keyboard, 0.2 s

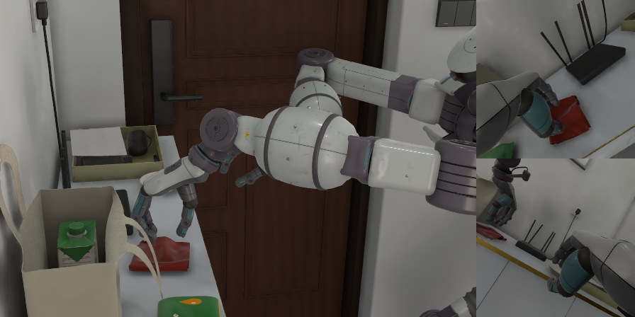R -2 664 1545, -70 70 -14, -69 -71 -13, 38, tips 22 29 152, 30 87 154, 6 88 154. L -139 652 1225, -3 100 1, 99 3 10, 39, tips 21 -28 153, 30 -86 155, 6 -88 154. Camera 1679, 1 37 93, 100 -1 0

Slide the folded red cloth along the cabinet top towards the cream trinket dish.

R> d6 f5 w13 j2 z5 thumb -1 -2 1 index 0 2 0 middle 0 1 1 L> a9 f10 w6 l1 z2 index 0 -2 0
